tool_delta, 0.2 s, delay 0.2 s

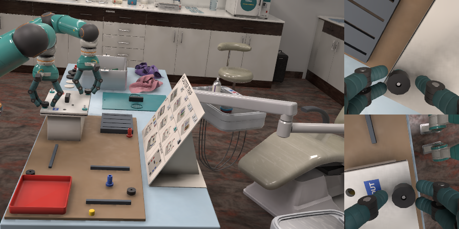R -405 570 1445, -1 100 0, -100 -1 1, 33, tips 0 -25 145, 12 25 146, -12 24 146. L -289 570 1627, -1 100 0, -82 -1 -57, 33, tips 0 25 146, 12 -25 147, -12 -25 147. Base. Camera 720, 4 37 93, 99 -10 0

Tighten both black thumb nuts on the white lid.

R498501500500500396501t500499501m500500500 L501500500501500400501t500500500i500500500
